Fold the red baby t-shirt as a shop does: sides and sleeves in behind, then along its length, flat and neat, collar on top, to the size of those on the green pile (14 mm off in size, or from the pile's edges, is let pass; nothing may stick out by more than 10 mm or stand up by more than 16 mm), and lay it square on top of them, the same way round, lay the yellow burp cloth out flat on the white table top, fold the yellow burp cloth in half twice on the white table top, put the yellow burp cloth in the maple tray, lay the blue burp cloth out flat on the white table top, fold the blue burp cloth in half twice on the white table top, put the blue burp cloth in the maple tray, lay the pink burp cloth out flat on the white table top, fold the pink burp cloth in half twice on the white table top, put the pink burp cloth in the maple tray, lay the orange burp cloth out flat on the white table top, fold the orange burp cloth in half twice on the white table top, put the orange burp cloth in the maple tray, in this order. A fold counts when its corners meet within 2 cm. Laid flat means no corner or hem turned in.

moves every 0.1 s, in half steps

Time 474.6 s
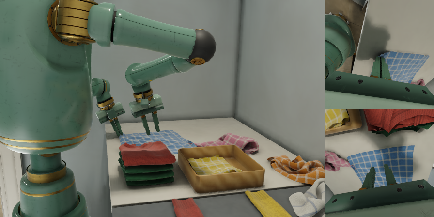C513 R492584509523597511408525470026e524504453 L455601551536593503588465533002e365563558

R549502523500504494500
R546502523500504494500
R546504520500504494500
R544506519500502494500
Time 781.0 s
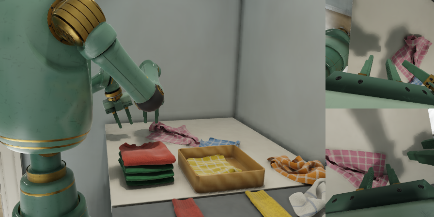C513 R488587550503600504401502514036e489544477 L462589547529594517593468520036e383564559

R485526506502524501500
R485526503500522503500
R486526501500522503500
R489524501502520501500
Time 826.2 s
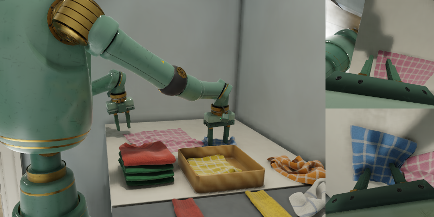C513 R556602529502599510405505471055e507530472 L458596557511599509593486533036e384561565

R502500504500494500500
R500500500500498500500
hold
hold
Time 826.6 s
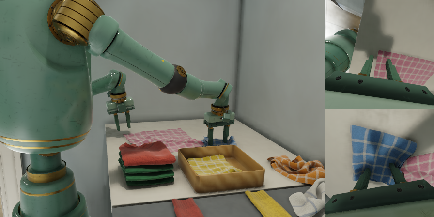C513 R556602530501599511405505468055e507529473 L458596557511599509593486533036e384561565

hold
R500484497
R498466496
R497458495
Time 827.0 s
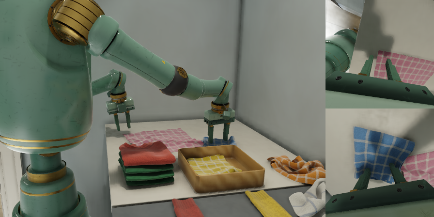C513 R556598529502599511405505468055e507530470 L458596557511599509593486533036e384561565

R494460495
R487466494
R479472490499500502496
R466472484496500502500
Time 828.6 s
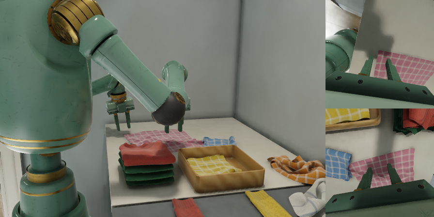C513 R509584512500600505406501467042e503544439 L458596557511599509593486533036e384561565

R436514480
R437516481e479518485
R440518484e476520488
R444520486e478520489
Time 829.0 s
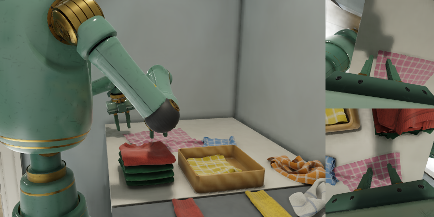C513 R497588508499600504406501467042e499548435 L458596557511599509593486533036e384561565

R445522488e477518491
R452522488e477516491
R456522487500500500494e478516489
R462520486e479514488
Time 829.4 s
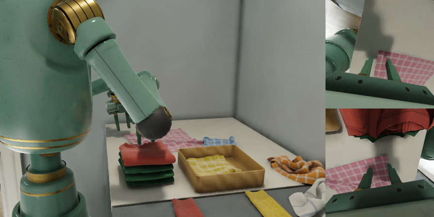C513 R484593505499600505406501467036e494552432 L458596557511599509593486533036e384562565

R469518490e482512490
R481510494e488506495
hold
hold
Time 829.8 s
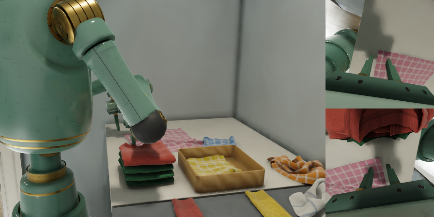C513 R480596504499600504406501467036e491553431 L458596557511599509593486533036e384561565

hold
R516492503498494499500
R533482507498486499505
R543476511500482497500
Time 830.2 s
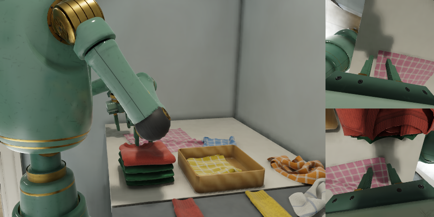C513 R483594504499600504408501462041e494552432 L458596557511599509593486533036e384561565

R548476514498480496500
R552474515498478496500
R555474518498476496507
R561476518498476496500e522484521
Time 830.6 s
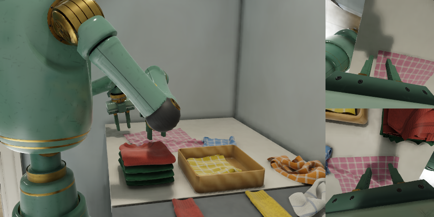C513 R497588508502600502417503445048e500547436 L458596557511599509593486533036e384561565

R565478519497474495504e517486520
R567482517498472493500e516484521
R568484518498472493503e514484520
R570488517497472495500e512488520
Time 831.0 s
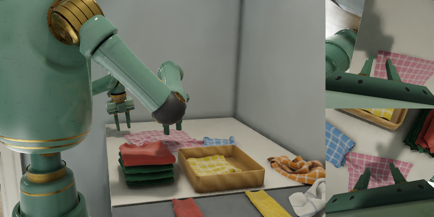C513 R512584512506600501431505428055e504544440 L458596557511599509593486533036e384561565

R571494518498470496500
R571500518498470496500
R572504517497470495504
R568504516497470495500
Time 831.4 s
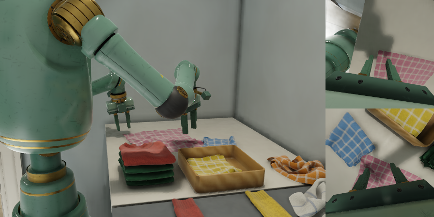C513 R526584516508600500447504415059e506541446 L458596557511599509593486533036e384561565

R567506517498470496500
R564512517497472497500
R564516517497474497500
R558518518498474496500
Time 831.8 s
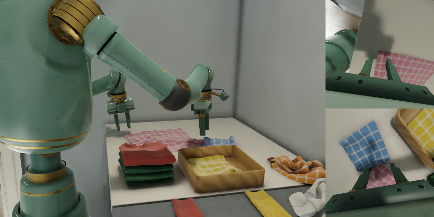C513 R542587520509600499469502405059e508537454 L458596557511599509593486533036e384561565

R554520517498476496500
R549522513498478496500
R545520512498480496506
R541520511498482496500
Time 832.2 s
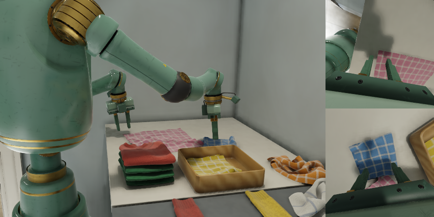C513 R553592523510599498486500401065e509533462 L458596557511599509593486533036e384561565

R533518510498484496500
R517510504
hold
R500500500
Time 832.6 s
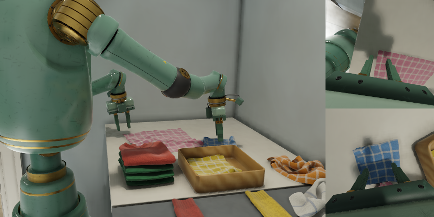C513 R556594524512599498491499400065e509531466 L458596557511599509593486533036e384561565

hold
hold
R500502500
R500510497
R498518499
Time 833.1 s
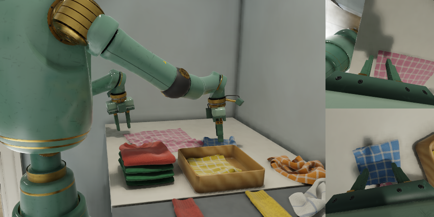C513 R557595524512599498491500400065e509531466 L458596557511599509593486533036e384561565

R500526500
R501528498
R500526497
R500522497
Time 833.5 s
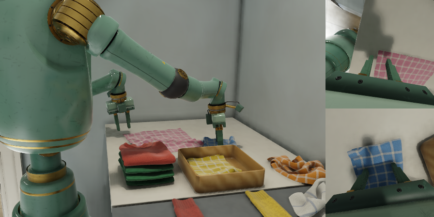C513 R557601524512599498491499400065e507532468 L458596557511599509593486533036e384561565

R500514500
R500508500
hold
R500506497
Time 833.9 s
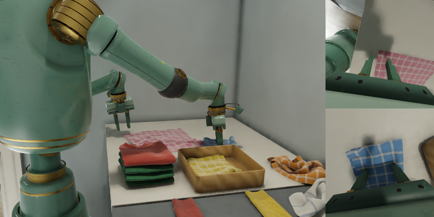C513 R557602524512599499491500400065e507531469 L458595557511599509593486533036e384561565

R500504497
hold
R498504499
hold
R499502502500494500500
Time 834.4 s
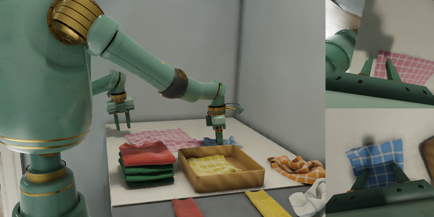C513 R557602524512599499492500400065e507532469 L458596557511599509593486533036e384561565

R499502504500488500500
R499504507498484499500
R497504510498480499500
R495502512500478500500
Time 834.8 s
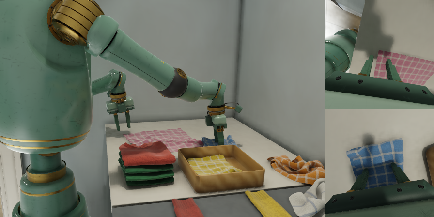C513 R557602526513599501505500400065e507531469 L458596557511599509593486533036e384561565

R497504513500478500500
R497504513500476500500
R497502513500474500500
R497502513500474500500
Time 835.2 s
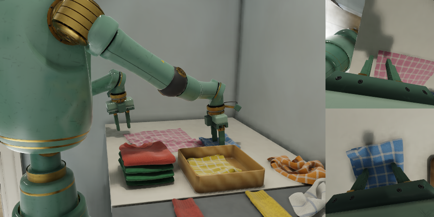C513 R556602529512599503523500403065e507531471 L458596557511599509593486533036e384561565

R498504512500476500500
R497502513500476500500
R497502513501476498500
R498502512501478498500
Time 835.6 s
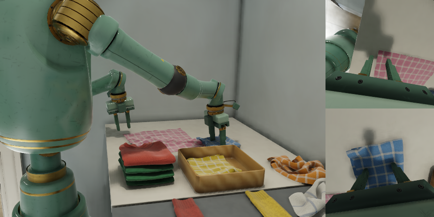C513 R556602531512599506540501408065e506530472 L458596557511599509593486533036e384561565

R497502510500480500500
R497504510500482500500
R498504509500486500500
R499502504500492500500
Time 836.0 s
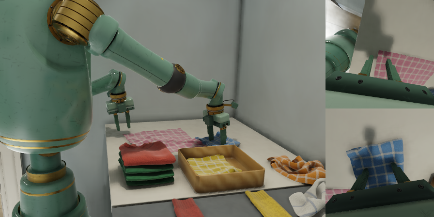C513 R556602533511599507550500413065e506529474 L458596557511599509593486533036e384561565

hold
hold
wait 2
R497478500
R494454500
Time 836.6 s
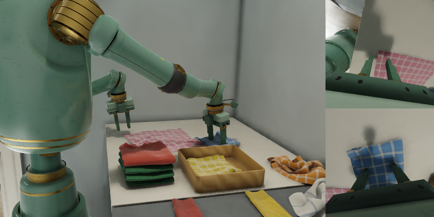C513 R556600533511599507551501414065e507529473 L458596557511599509593486533036e384561565

R490446499501504498500
R483448496500510500497
R478452492500520503507
R473456488502528504500
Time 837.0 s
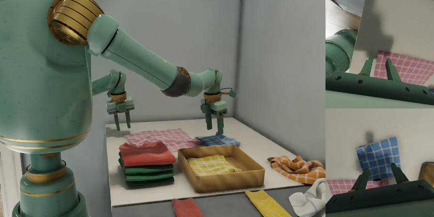C513 R553589532512599507543501410062e509530466 L458596557511599509593486533036e384561565

R467464483500530506500
R464470480500532506500
R463476479499530504500
R460484476499526504493
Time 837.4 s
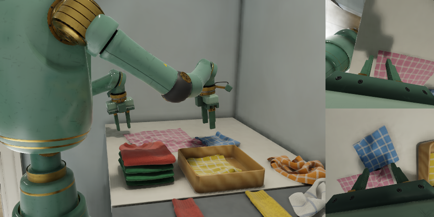C513 R545583529511599505522503402062e509533460 L458596557511599509593486533036e384561565

R463490476502524504500
R467496477500520503500
R480498486499512502500
hold
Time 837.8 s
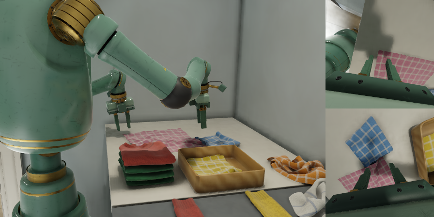C513 R539581525510599505508504400055e509536454 L458596557511599509593486533036e384561565

hold
hold
R488500495500506503500
R478500492500514503500
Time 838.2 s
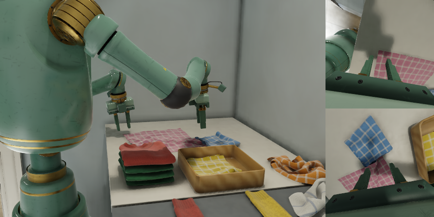C513 R537581524509599504505504400055e509536454 L458596557511599509593486533036e384561565

R472500490502518501500
R471500488500520503496
R466502487500522503500
R463502487500524503500
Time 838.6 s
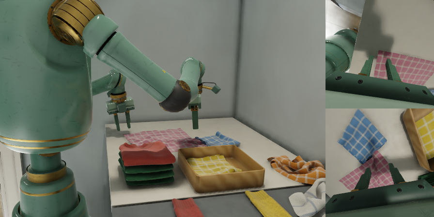C513 R531582522508600504490505401051e508538451 L458596557511599509593486533036e384561565

R460504485500526503500
R457504482500528503500
R455504483499528504500
R455506483499530504495
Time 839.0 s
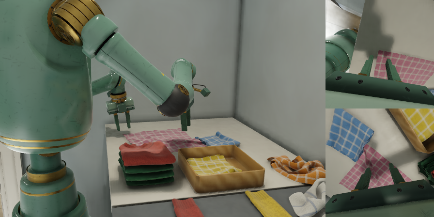C513 R522583518507600503469505405051e507540446 L458596557511599509593486533036e384561565

R453508484502530504500
R450508484502530504500
R452508483499532504505
R450510481500532506504
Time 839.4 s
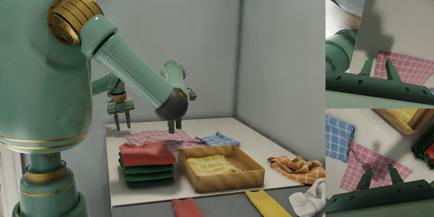C513 R511584515505600502447504415046e505542442 L458596557511599509593486533036e384561565

R450512481502532504500
R449512480502532504500e486516483
R449514480502530504500e483518483
R450514481502530504500e484514481
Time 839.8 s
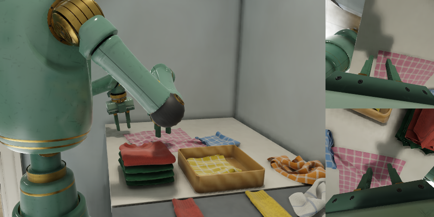C513 R500587510503600503428504431043e502545438 L458596557511599509593486533036e384562565

R452516483502530504500e483512483
R455518483502528504500e482514485
R457518482502526504500e482516485
R459518484500524503500e482516485
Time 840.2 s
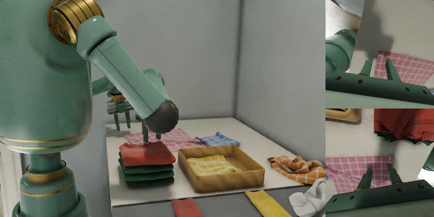C513 R491591507501600504416503446043e498548434 L458596557511599509593486533036e384562565

R462518486500522503500e480514486
R465516486500520503493e480512486
R468512489500518503500
R472510492500516503500
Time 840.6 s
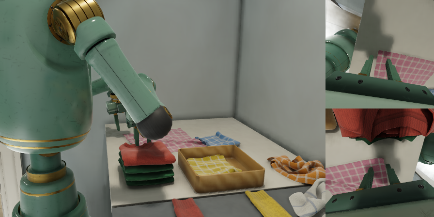C513 R482595504499600504407501463036e494551431 L458596557511599509593486533036e384561565

R483506496
R494502498502502501500
hold
hold
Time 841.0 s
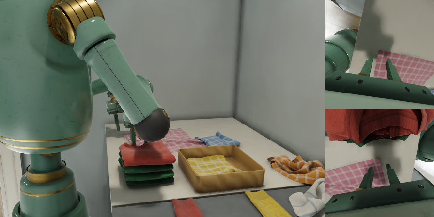C513 R480596503499600505406500467036e493552430 L458596557511599509593486533036e384561565

hold
hold
R500504500 L500504500
R502512501498500499500 L501514498497500503500
R502520504500500497500 L501520498495500506500
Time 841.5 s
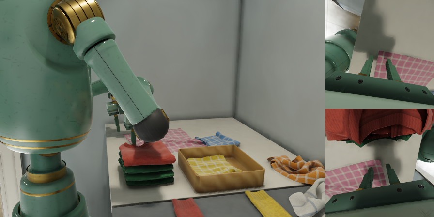C513 R480598503499600504406501467036e493552430 L458598557510599508594488533036e384561565

R503524505 L504524498494500508500
R505524504500498497500 L504524498492500506500
R505522504 L501522498492500506500
R502516501 L500516500
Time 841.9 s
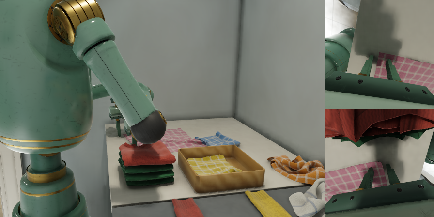C513 R481603504501600504406502466036e491553431 L459603556504600502594495534036e386561565

R500508500 L500510500499500502500
R500506500
hold
R500504500 L500504500500500500500
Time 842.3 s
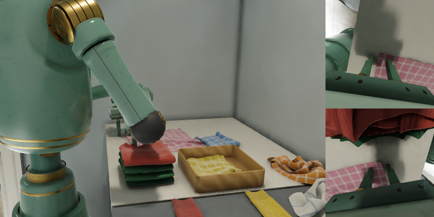C513 R481603504501600504406503466036e491553431 L459603556504600502594496534036e387561565

L500502500
R500502500
hold
R500502500500500500496 L500502500500500500496
R503502500 L503502500
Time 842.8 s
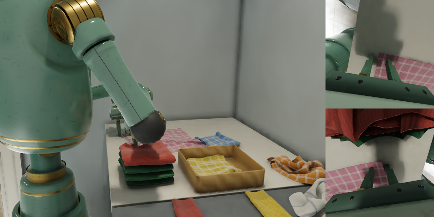C513 R481603504502600504406503466032e491554431 L459603556503600502594497533032e387561565

R504502501500500503495 L506502502501500498492
R506502502 L506502502
R504504501500500500495 L506502502500498500495
R504504501 L506502502
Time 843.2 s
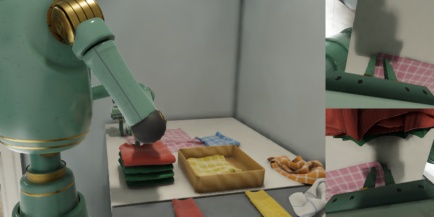C513 R482603505501600504406502466022e491553431 L460603557504600502594496534022e388561565

R504502501500500500496 L503502503500500500495
R507502501 L503504503
R506502502500500500496 L506504502500500500495
R506502502 L506502502
